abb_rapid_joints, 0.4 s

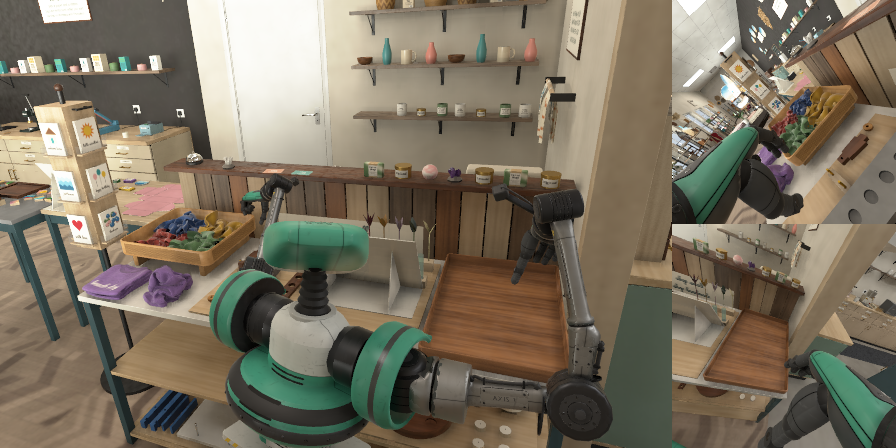R joints 101 76 -23 107 -78 115 -140, 362 -343 435, 0 26 -97, 100 0 0, 96, tips 15 -12 123, 21 106 124, 4 106 125, -13 107 122, -28 104 102. L joints 77 40 -2 65 -30 -103 41, 525 663 280, -7 30 -95, -1 -95 -30, 60, tips 15 -9 125, 24 -84 126, 6 -85 125, -10 -40 66, -21 -39 60. Torso joints 186. Base. Camera -544 -559 924, 72 57 -40, 60 -80 -5
T_ROB_R: MoveAbsJ [100.5,76.1,-22.7,106.6,-78.2,114.8,-140.0], vmax, fine, tool0;
T_ROB_R: g_MoveTo 96.0;
T_ROB_R: Set_thumb [15.0,-12.0,123.1];
T_ROB_R: Set_index [21.1,105.7,124.2];
T_ROB_R: Set_middle [4.0,106.2,125.3];
T_ROB_R: Set_ring [-12.5,106.7,121.6];
T_ROB_R: Set_little [-28.1,104.4,102.2];
T_ROB_L: MoveAbsJ [76.8,39.8,-1.9,65.2,-29.7,-103.2,41.1], vmax, fine, tool0;
T_ROB_L: g_MoveTo 60.2;
T_ROB_L: Set_thumb [15.4,-9.2,124.6];
T_ROB_L: Set_index [23.7,-84.1,125.6];
T_ROB_L: Set_middle [6.2,-84.8,125.0];
T_ROB_L: Set_ring [-9.9,-40.0,66.0];
T_ROB_L: Set_little [-21.2,-38.8,59.6];
Set_torso [185.7];
Set_base [0.0,0.0,0.0];

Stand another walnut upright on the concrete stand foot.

T_ROB_R: MoveAbsJ [100.6,75.9,-22.8,106.6,-78.4,114.8,-140.0], vmax, fine, tool0;
T_ROB_R: Set_thumb [14.9,-11.9,123.1];
T_ROB_R: Set_index [21.1,105.6,124.2];
T_ROB_R: Set_middle [3.9,106.2,125.3];
T_ROB_R: Set_ring [-12.6,106.7,121.6];
T_ROB_L: MoveAbsJ [76.8,39.8,-2.0,65.1,-29.7,-103.2,41.1], vmax, fine, tool0;
T_ROB_L: g_MoveTo 60.5;
T_ROB_L: Set_thumb [15.3,-9.2,124.5];
T_ROB_L: Set_index [22.9,-84.4,125.5];
T_ROB_L: Set_middle [6.2,-85.0,125.0];
T_ROB_L: Set_ring [-9.9,-40.5,65.8];
T_ROB_L: Set_little [-20.9,-38.8,59.7];
Set_base [-18.8,90.9,-3.5];
